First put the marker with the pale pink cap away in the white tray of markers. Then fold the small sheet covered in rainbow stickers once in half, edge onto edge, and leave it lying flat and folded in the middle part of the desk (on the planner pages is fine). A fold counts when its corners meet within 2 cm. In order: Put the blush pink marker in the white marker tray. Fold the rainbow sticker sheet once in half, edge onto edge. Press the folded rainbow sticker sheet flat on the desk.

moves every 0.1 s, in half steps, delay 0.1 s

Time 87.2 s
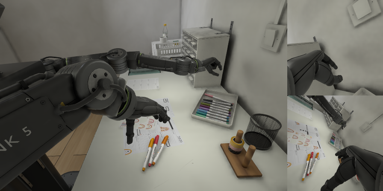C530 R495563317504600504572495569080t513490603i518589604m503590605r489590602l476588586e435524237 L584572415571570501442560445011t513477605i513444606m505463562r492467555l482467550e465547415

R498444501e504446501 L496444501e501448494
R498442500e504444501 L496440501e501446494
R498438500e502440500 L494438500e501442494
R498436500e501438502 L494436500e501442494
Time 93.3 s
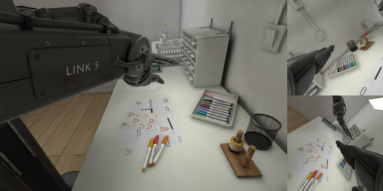C530 R495558339501600507524493597023t547587563i522618584m503629586r485622582l467601574e452501252 L509568410527593476410533527025t547413562i522380581m503371585r485378582l467398574e424499467

R498580543500468498500 L348578483513554524500e473492510
R499574539500470500500 L360572483511548521500
R498566534500474500500 L371566486511544521500l500498498
R497566536502472499500 L370568486511546521500
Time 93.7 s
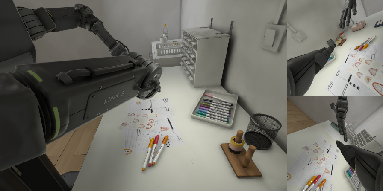C530 R495571346500600507506493600023t547587563i522618584m503629586r485622582l467601574e456511260 L485580408509597478418519553025t547413562i522380581m503371585r485378582l467398574e417499471

R497572538502470499500 L360572483513548522500
R498578541502468499500 L349578479513552524500l499499498
R498582543500468498500 L347582478513552524500
R497582545500468498500e503556585 L379590480509544521500e501556496
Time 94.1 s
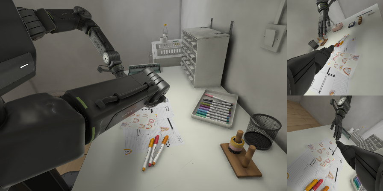C530 R495582352498600508490492599023t547587563i522618584m503629586r485622582l467601574e458521269 L464591406494599485432507573025t547413562i522380581m503371585r485378582l467397572e413502472

R498580543502468499500e500552591 L426598483507532514500l500499499e522566487
R496560532502476499500 L464580489504518509500e527558484
R497536520 L485550492e524534487
R496514507500494498500 Ll500499498e510516494
